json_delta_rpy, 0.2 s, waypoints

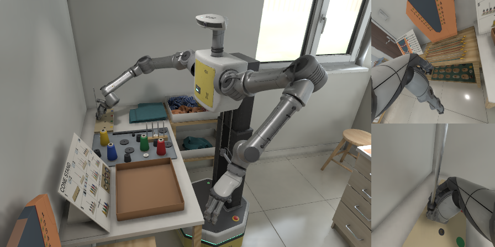R 641 -617 41, 46 -4 -89, -8 -100 1, 29, tips 15 29 134, 26 74 136, 7 75 135, -11 45 62. L 378 618 214, 0 0 -100, -92 -40 0, 104, tips 9 10 133, 25 -112 135, 6 -113 135, -11 -113 131. Base. Camera 784 1187 948, -37 -79 -49, -91 42 2

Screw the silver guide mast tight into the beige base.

{"right": {"position": {"x": -1.0, "y": -2.7, "z": 0.7}, "rotation": {"roll": 0.5, "pitch": -0.3, "yaw": 30.9}, "grip": 0.30, "thumb": {"thumb_x": 0.0, "thumb_y": -1.4, "thumb_z": 0.5}, "index": {"index_x": 0.0, "index_y": 0.1, "index_z": 0.0}, "middle": {"middle_x": 0.0, "middle_y": -0.1, "middle_z": 0.0}, "ring": {"ring_x": 0.0, "ring_y": -1.9, "ring_z": 9.1}}, "left": {"position": {"x": 0.3, "y": 0.2, "z": 0.2}, "rotation": {"roll": 0.3, "pitch": 0.0, "yaw": -0.4}}, "base": {"forward": 0.0, "left": 0.1, "turn_left": 0.0}}
